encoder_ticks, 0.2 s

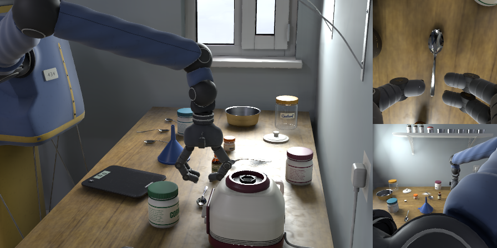R joints 118 39 -131 92 -67 21 -49, 839 -353 46, -1 0 -100, -99 -15 1, 26, tips 0 -26 159, 15 23 160, -15 22 160. Torso joints 505. Base. Camera 1187 -1564 618, -30 91 -30, 95 31 -2
3393,2488,559,3090,1283,2286,1485,26,0,-26,159,15,23,160,-15,22,160,505,0,0,2048

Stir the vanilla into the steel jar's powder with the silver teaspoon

3384,2490,567,3088,1280,2280,1483,23,0,-24,158,15,22,160,-15,21,160,505,0,0,2048
